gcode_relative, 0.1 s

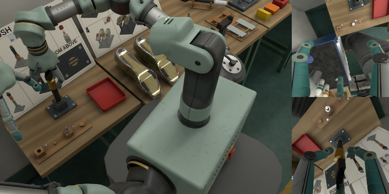R 556 -15 147, 0 1 -100, 99 12 0, 42, tips 0 -29 147, 25 15 147, -25 14 147. L 410 192 336, 0 0 -100, 0 -100 0, 142, tips 0 82 147, 71 -41 147, -71 -41 147. Base. Camera -93 349 895, 36 -51 -78, -83 -56 -1

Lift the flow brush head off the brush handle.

T1 G91 G1 X0.0 Y0.0 Z0.0 A0.0 B0.0 C-8.6 S42.0
